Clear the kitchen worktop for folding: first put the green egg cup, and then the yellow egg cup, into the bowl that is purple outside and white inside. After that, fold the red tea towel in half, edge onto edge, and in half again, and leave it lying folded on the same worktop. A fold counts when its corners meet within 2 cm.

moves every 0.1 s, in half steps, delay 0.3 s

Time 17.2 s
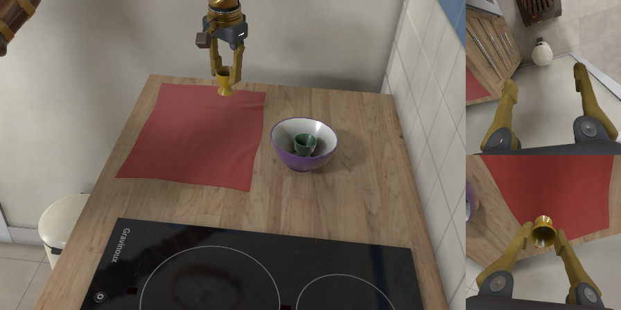C539 R501630477505600505429500570035e434555436 L360600482499600500401499512100e303529430

R571496376521528473500
R569498378519528474500e527482460
R566504387519526474500
R559512400517524475500
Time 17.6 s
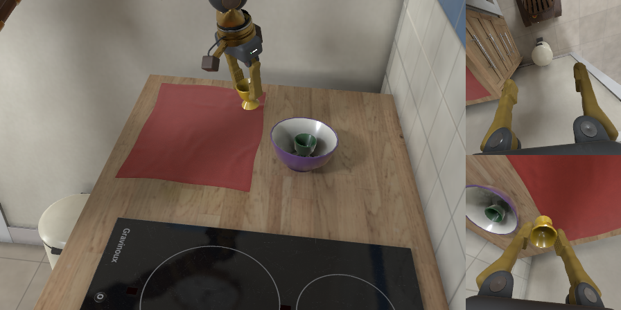C539 R512628458523596515440502580035e433543427 L360600482499600500401499512100e303529430

R545526429512518482500
R530534455
R514528478
hold
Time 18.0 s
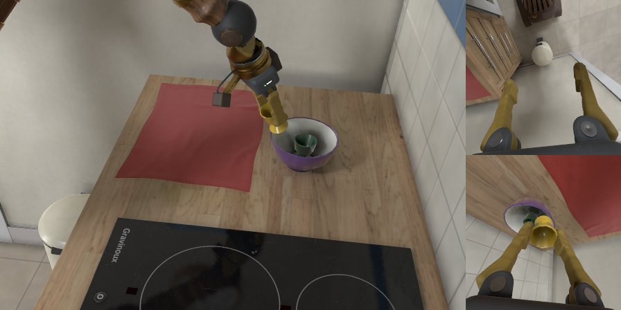C539 R525630438540589521454499589035e441537411 L360600482499600500401499512100e303529430

hold
hold
hold
hold
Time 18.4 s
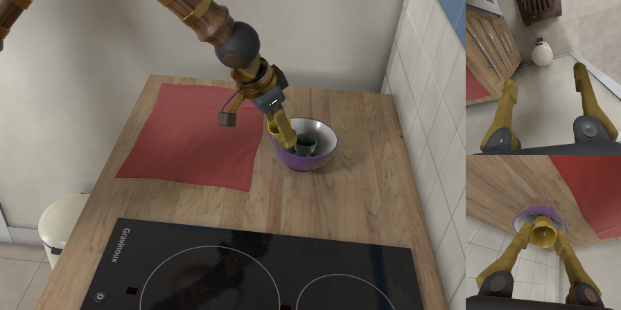C539 R527634436542588521456499590035e445538409 L360600482499600500401499512100e303529430

R499500497
R502502497499500502500
R504508498
R505510496
R504510498499500502500
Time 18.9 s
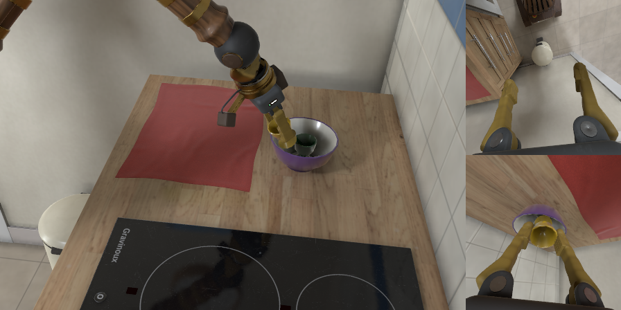C539 R526634436542588521456499590035e445538409 L360600482499600500401499512100e303529430

R504508498
R506508499499500502500
R507510497499500502500
R507510497498500503500
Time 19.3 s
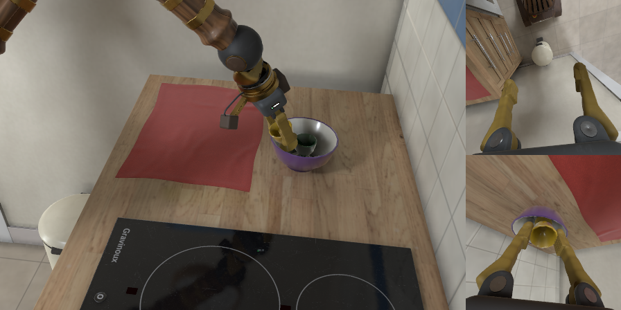C539 R527637437541589520456500590035e446540410 L360600482499600500401499512100e303529430

R507510497497500505500
R506508499494500508500
R506508499496500509500
R497500498501500498500 L498500496
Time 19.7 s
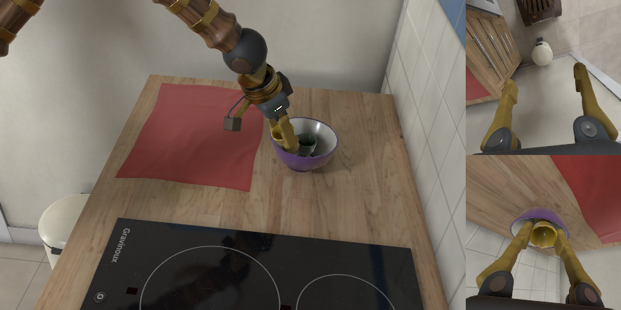C539 R529639437539590519456500590035e447542412 L360600482499600500401499512100e303529430

hold
hold
hold
R499498494
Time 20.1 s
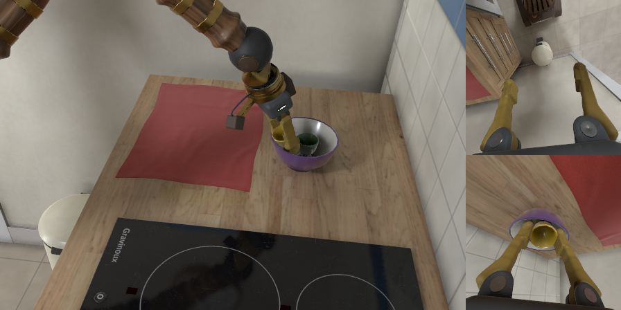C539 R529640437538591518456500590035e448544413 L360600482499600500401499512100e303529430

hold
R499498494500500500517
hold
hold
hold
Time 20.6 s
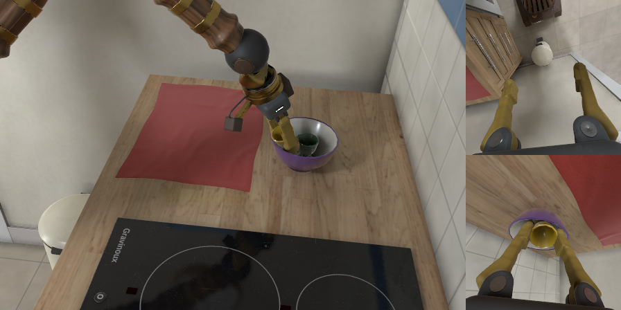C539 R529640437538591519456500590035e448544413 L360600482499600500401499512100e303529430

hold
hold
hold
hold
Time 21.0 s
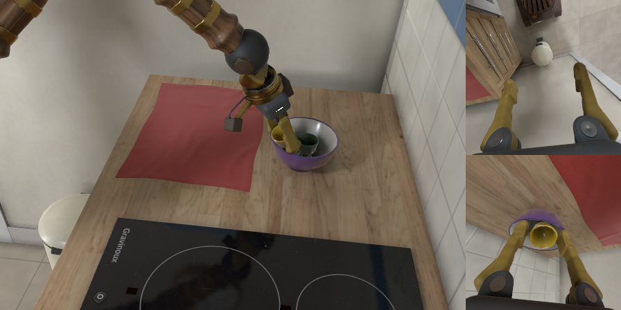C539 R528640437538591518456500590052e448544413 L360600482499600500401499512100e303529430

R499496494
hold
hold
R501496496500500500478
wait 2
R499498494
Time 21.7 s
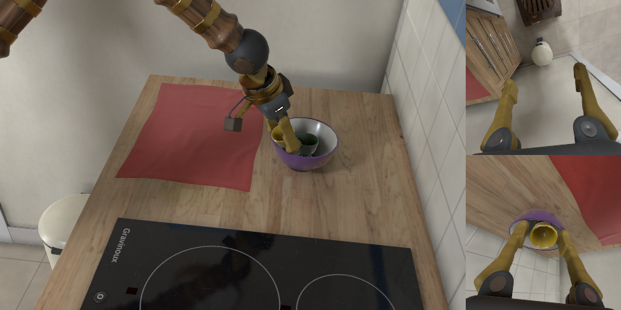C539 R528640437538591518456500590052e448543413 L360600482499600500401499512100e303529430

hold
hold
R499498494499500502494
R499498494499500504500
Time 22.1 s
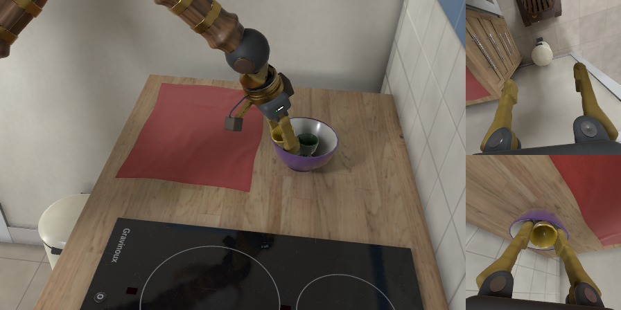C539 R529639437538591518455500590035e448544413 L360600482499600500401499512100e303529430

R501496496496500509500
R502496497493500514500
R504498498491500518500
R507502497491500521500
R505504496492500519500
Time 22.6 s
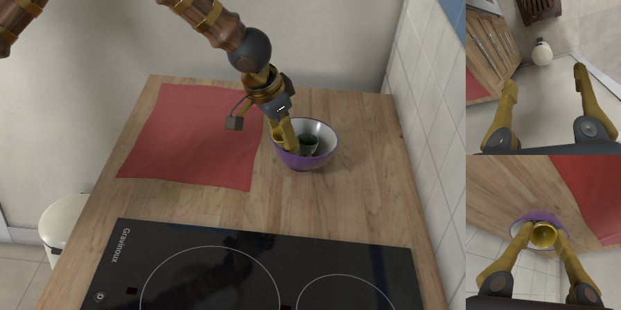C539 R529639437535592518455500590035e448544414 L360600482499600500401499512100e303529430

R505506496493500514500
R504506498495500511515
hold
R499500497499500502500
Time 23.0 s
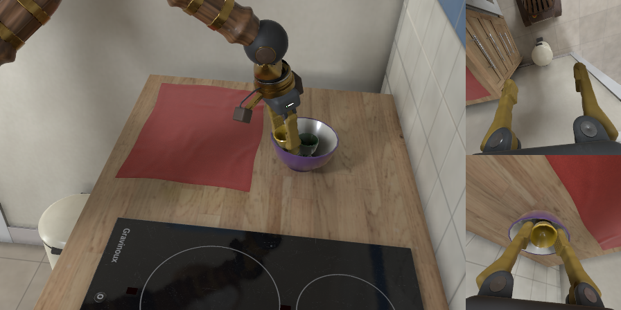C539 R530640437524596512456500590035e450550418 L360600482499600500401499512100e302529430

hold
hold
hold
hold
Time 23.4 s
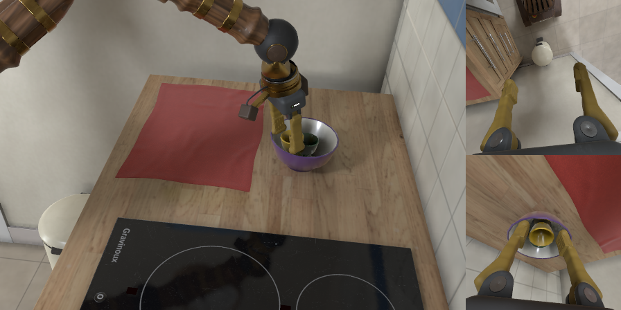C539 R530641437520598510456500590050e452553419 L360600482499600500401499512100e302529430

hold
hold
R499500497
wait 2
R498482496
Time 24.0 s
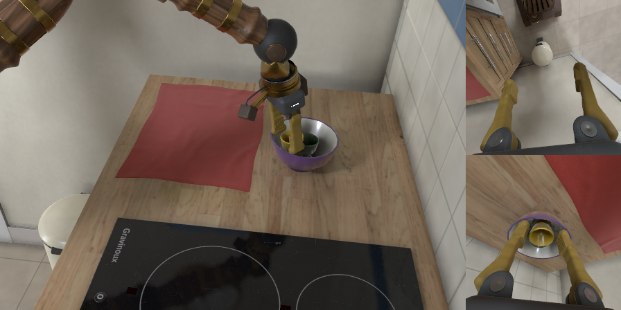C539 R530641437520597510456500590050e452553419 L360600482499600500401499512100e303529430

R497464498502500501481
R491438506500496500500
R484426516499488502500
R478438529495466504500
R475462541490446508500
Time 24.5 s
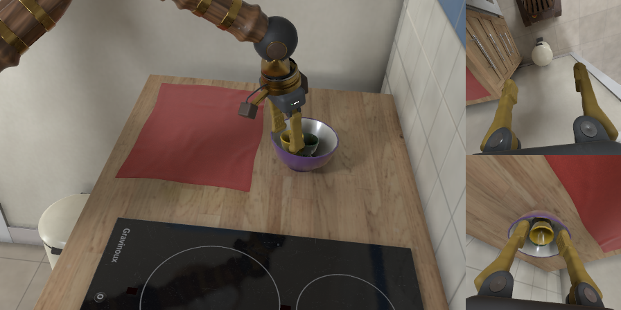C539 R530639437520598510456500590046e451552419 L360600482499600500401499512100e303529430

R471488550487434508500e504536529
R467500557486430510500
R463506562486428510500
R463506562486428510500
